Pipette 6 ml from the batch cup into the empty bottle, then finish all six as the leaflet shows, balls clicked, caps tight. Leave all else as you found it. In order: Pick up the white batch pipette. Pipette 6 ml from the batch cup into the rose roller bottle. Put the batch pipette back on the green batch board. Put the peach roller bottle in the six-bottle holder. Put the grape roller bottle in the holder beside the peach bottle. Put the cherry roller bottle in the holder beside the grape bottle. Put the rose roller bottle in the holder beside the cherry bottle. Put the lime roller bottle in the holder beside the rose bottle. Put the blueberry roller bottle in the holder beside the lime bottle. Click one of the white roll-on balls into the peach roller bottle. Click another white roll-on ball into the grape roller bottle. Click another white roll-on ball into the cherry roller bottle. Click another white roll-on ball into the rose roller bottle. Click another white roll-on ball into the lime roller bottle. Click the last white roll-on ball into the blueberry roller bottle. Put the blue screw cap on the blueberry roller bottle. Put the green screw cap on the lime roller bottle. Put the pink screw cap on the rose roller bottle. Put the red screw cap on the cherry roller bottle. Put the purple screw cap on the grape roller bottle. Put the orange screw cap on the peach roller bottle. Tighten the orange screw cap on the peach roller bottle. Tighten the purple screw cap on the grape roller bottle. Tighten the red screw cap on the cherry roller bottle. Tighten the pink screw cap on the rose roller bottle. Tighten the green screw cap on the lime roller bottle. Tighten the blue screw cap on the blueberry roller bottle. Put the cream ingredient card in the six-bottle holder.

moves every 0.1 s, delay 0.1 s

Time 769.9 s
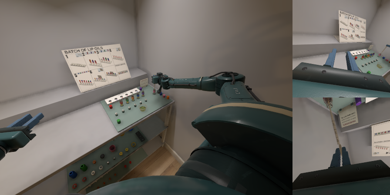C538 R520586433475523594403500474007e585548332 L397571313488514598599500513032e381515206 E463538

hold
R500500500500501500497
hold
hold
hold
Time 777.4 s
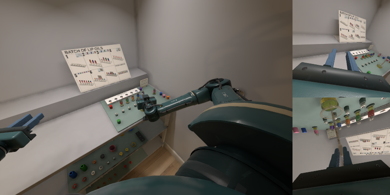C538 R496596380476523594403500475012e579555334 L397571313488514598599500513032e381515206 E463538

hold
hold
hold
hold
hold
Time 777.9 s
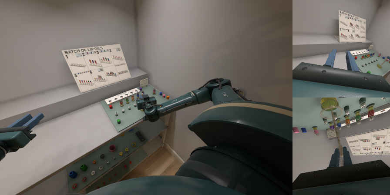C538 R496596380476523594403500475012e579555334 L397571313488514598599500513032e381515206 E463538

hold
hold
hold
hold
hold
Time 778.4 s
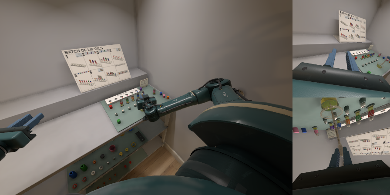C538 R496596380476523594403500475012e579555334 L397571313488514598599500513032e381515206 E463538

hold
hold
hold
hold
hold
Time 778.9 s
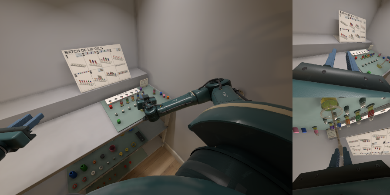C538 R496596380476523594403500475012e579555334 L397571313488514598599500513032e381515206 E463538

R500489500e501493501
R500478501
R501470502
R503469504
R507472512
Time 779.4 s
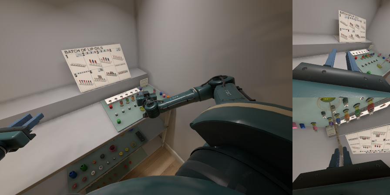C538 R496588380476523594403501475012e581551334 L397571313488514598599500513032e382515206 E463538

R511478523
R516487534
R518495540
R518500542
R518501542
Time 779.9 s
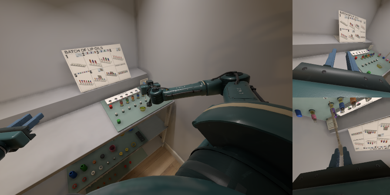C538 R502579393476523594403501475012e588546330 L397571313488514598599500513032e381515206 E463538

R519500542
R520500541
R520500540
R519500540e496497503
R517500539
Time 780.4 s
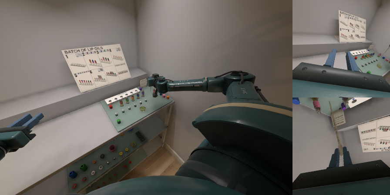C538 R512579416476523594403500475012e589546329 L397571313488514598599500513032e381515206 E463538

R516499537
R514501530
R510501521
R505503510
R503504503
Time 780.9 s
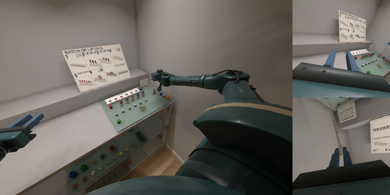C538 R520580433476523594403500475012e586546331 L397571313487514598599500513032e381515206 E463538

R501503500
hold
hold
hold
hold
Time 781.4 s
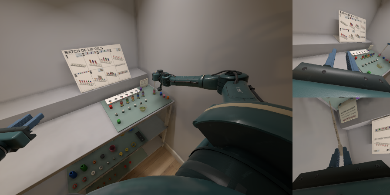C538 R520581433476523594403500475012e586546331 L397571313488514598599500513032e381515206 E463538

R500502499
R499504498
R499507499
R499509500
R499511500
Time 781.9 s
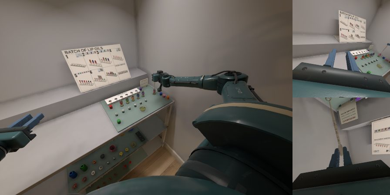C538 R520582433476523594403501475012e586547332 L397571313488514598599500513032e381515206 E463538

R499510499
R499507499
hold
hold
R500500500500500500494
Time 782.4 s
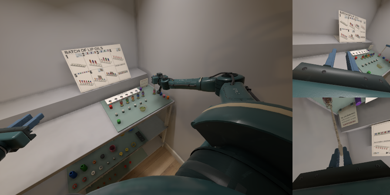C538 R520586433476523594403500475012e585548332 L397571313488514598599500513032e381515206 E463538

hold
hold
hold
hold
hold
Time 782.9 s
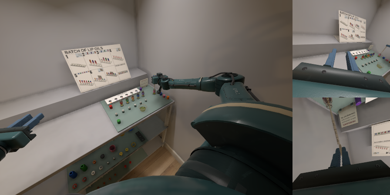C538 R520586433476523594403500475007e585548332 L397571313488514598599500513032e381515206 E463538

hold
hold
hold
hold
hold
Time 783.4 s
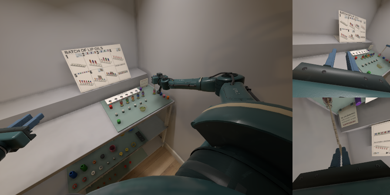C538 R520586433476523594403500475007e585548332 L397571313488514598599500513032e381515206 E463538

hold
hold
hold
hold
hold
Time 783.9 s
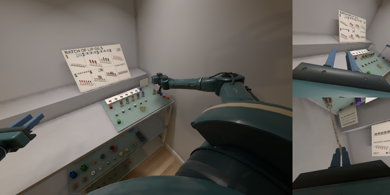C538 R520586433476523594403500475007e585548332 L397571313488514598599500513032e381515206 E463538

hold
hold
hold
hold
hold
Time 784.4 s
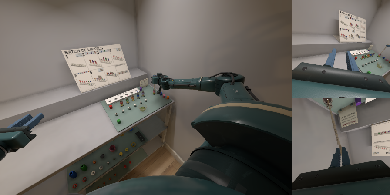C538 R520586433476523594403500475007e585548332 L397571313488514598599500513032e381515206 E463538

hold
hold
hold
hold
hold
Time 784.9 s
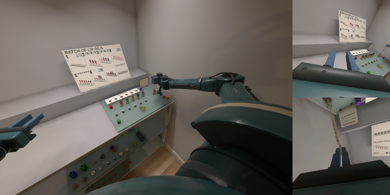C538 R520586433476523594403500475007e585548332 L397571313488514598599500513032e381515206 E463538

hold
hold
hold
hold
hold
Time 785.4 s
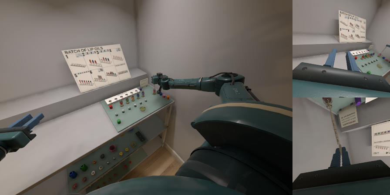C538 R520586433476523594403500475007e585548332 L397571313488514598599500513032e381515206 E463538

hold
hold
hold
hold
R502486501
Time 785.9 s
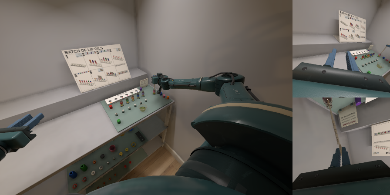C538 R520586433476523594403500475007e585548332 L397571313488514598599500513032e381515206 E463538

R503474500498501502500
R503473495492504509500
R502483489485508516500
R502491485480511523500
R501497482476512527500
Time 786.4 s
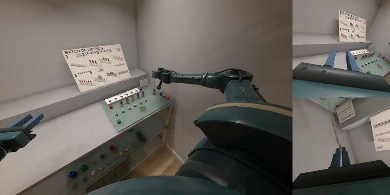C538 R521577431478530593403486481007e588544330 L397571313488514598599500513032e381515206 E463538

R501500479474513528500
R500501477474513528500
R501502477474514529500
R501504478474515528500
R502505479475517527500
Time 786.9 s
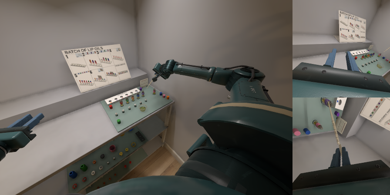C538 R522576420476558578422440520006e592541328 L397571313488514598599500513032e381515206 E463538

R503507479475519526500
R506512480475522523500
R510517482475524520500
R513524485475527515500e499497501 Le500500499
R516530487475530511500
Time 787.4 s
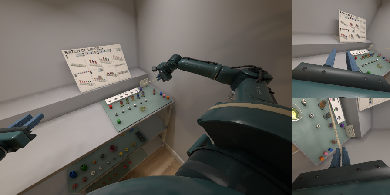C538 R524581409470577557470436571007e595541325 L397571313488514598599500513032e381515206 E463538

R518533488475532508500
R521537486475532506500
R521537486476532505500
R520538486476532505500
R518539488478529505500
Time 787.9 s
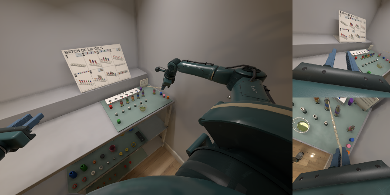C538 R534598403483593532527473593007e592541328 L397571313488514598599500513032e381515206 E463538

R515539490482525505500
R510540493488516503500
R504539497494508501500
R501535499
R500528500
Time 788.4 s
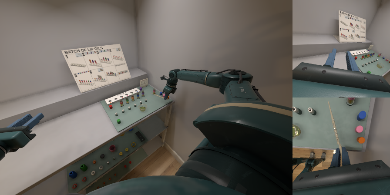C538 R541619398484598511560501580007e587546331 L397571313488514598599500513032e381515206 E463538

R500520500
R499513500e496501502
R499507501
hold
hold
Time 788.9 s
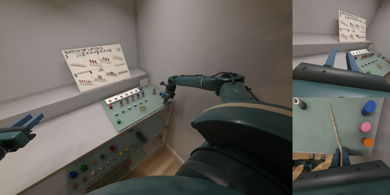C538 R541629398484598511561501579007e584548332 L397571313488514598599500513032e381515206 E463538

R500502500500500500517
hold
hold
hold
R500498500
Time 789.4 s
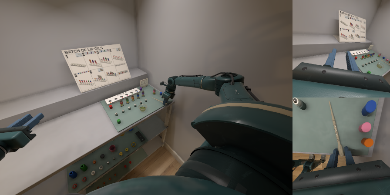C538 R540629398484598511561501579024e584548332 L397571313488514598599500513032e381515206 E463538

R501486498
R501471497500501500500
R495460497498504498500
R486457497496508496512
R477462498494512494500
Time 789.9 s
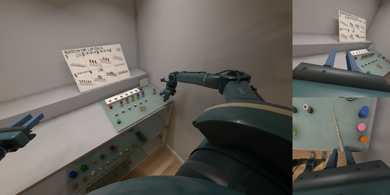C538 R540619397486598510563501578024e587545331 L397571313488514598599501513032e381515206 E463538

R474469500493514493500
R476476501493513494500
R481481501495511495500e475493512
R489489500497506497500e485493507 Le499502499
hold
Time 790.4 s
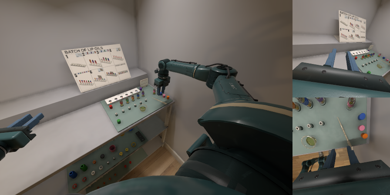C538 R529604397497600501578501562036e576542337 L397571313487514598599500513032e382515206 E463538

R500500500
R500500500500500500500
L500500500 B501500501
B508498509
B522496525
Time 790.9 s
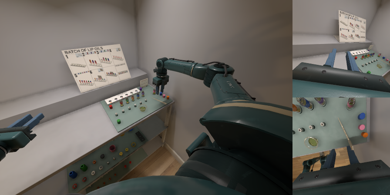C538 R528603397498600500580501561036e574541338 L397571313488514598599501513032e381516205 E463538

B538494543
B550492556
B556492563
B556492564
B551493559
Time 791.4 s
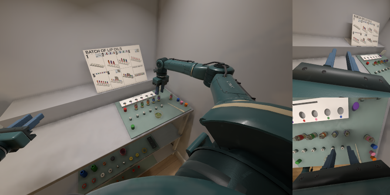C538 R528603397498600500579501561036e574541338 L397571313487514598599501513032e381516205 E463538

B542493548
B527495531
B512498514
hold
R501498499
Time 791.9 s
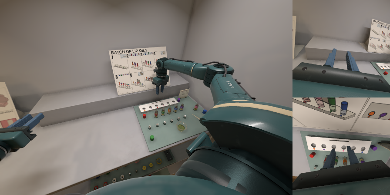C538 R528603397499600500579501561036e574541337 L397571313488515598599500512032e382516205 E463538

hold
hold
hold
hold
R505497492500503500500
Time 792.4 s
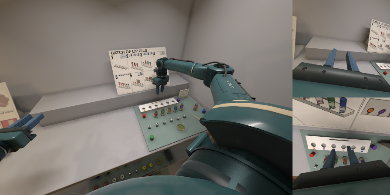C538 R528603397498600500579501561036e574541338 L397571313488514598599500513032e381516205 E463538

R510497482500507500500
R519504471500510500500
R526513462500512500500
R529519459500513500500
R527520460499513500500
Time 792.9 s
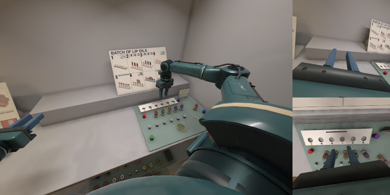C538 R535604386499600501587501550036e586541331 L397571313488514598599500512032e381516205 E463538

R520519469499511500500
R512517480499508500500
R505512490500505500500
R502506497
hold
